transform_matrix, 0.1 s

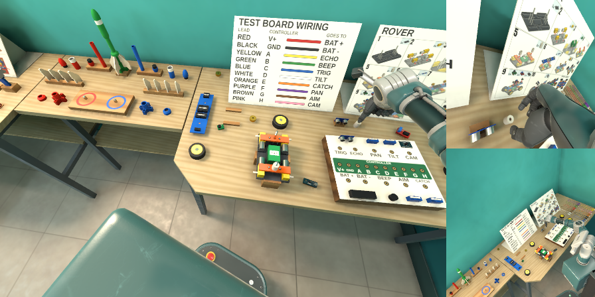R 765 -196 820, -1 0 -100, 91 -42 -1, 20, tips 15 22 124, 15 71 125, 7 44 74, -10 40 66, -21 39 59. Base. Head 28 58. Camera 115 30 1354, 46 25 -85, 48 -88 0
matrix: 0.420 0.907 -0.007 0.765 0.907 -0.420 -0.002 -0.196 -0.005 -0.006 -1.000 0.820; gripper: 0.020; thumb: 0.015 0.022 0.124; index: 0.015 0.071 0.125; middle: 0.007 0.044 0.074; ring: -0.010 0.040 0.066; little: -0.021 0.039 0.059
base: 0.000 0.000 0.000
head: 0.496 1.017

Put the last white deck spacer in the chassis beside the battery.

matrix: 0.420 0.907 -0.008 0.765 0.907 -0.420 -0.003 -0.196 -0.006 -0.006 -1.000 0.802; middle: 0.006 0.044 0.074; ring: -0.010 0.041 0.067
